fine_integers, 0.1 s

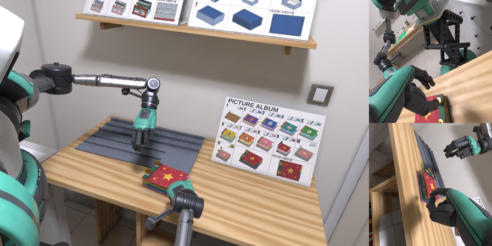R 477 61 67, 40 20 -89, 0 98 21, 0, tips 33 78 94, 29 110 121, 6 40 64, -10 37 59, -22 37 54. L 418 308 163, -1 -2 -100, 59 81 -2, 31, tips 15 -24 125, 23 -70 126, 6 -70 125, -10 -41 66, -21 -39 60. Base. Camera 171 -475 679, 42 78 -45, 89 -44 8
47712,6076,6716,564,27145,2946,0,3285,7784,9419,2872,10992,12127,563,4017,6430,-994,3717,5917,-2160,3724,5420,41772,30806,16339,-9686,-29834,325,3111,1513,-2392,12456,2343,-7002,12567,581,-7004,12524,-966,-4058,6561,-2118,-3893,5959,0,0,0

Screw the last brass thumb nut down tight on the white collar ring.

47758,5917,6850,570,27170,2940,0,3311,7804,9425,2866,10987,12130,567,3972,6428,-1001,3724,5915,-2165,3712,5461,41750,30920,16534,-9676,-29790,334,3126,1497,-2387,12455,2393,-7060,12546,579,-7011,12521,-969,-4055,6474,-2093,-3886,5965,2,-2,-4
